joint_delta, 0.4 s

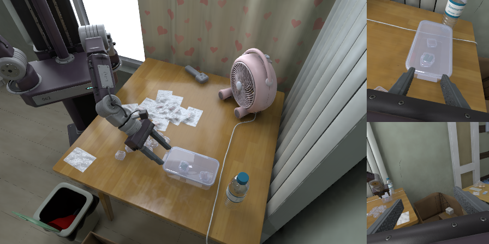R joints 94 15 136 64 99 24, 283 -344 254, 92 38 -7, 39 -92 3, 110. L joints -6 48 76 -59 41 94, 647 271 79, 49 51 -71, 72 -69 0, 58. Torso joints 494. Camera 1088 149 810, -58 26 -77, 39 92 2

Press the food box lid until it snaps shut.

R499499501501499500500 L542492451563468354481
